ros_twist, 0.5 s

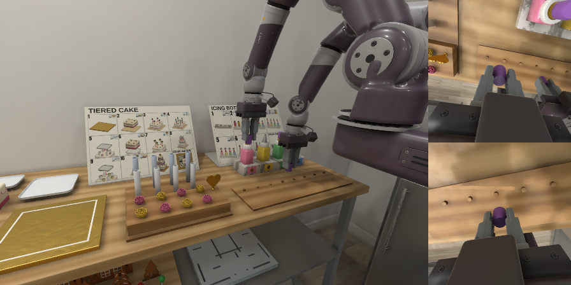R 360 66 89, 0 1 -100, 2 -100 -1, 23. L 424 214 191, 0 1 -100, 3 -100 -1, 23. Base. Camera -160 608 376, 87 -39 -29, -40 -92 3

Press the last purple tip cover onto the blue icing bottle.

right_twist: {linear: {x: 0.152, y: -0.158, z: 0.097}, angular: {x: 0.00, y: 0.00, z: 0.00}}
right_gripper: {position: 0.000}
left_twist: {linear: {x: 0.093, y: -0.135, z: 0.003}, angular: {x: 0.00, y: 0.00, z: 0.00}}
left_gripper: {position: 0.000}
cmd_vel: {linear: {x: 0.000, y: 0.000}, angular: {z: 0.000}}
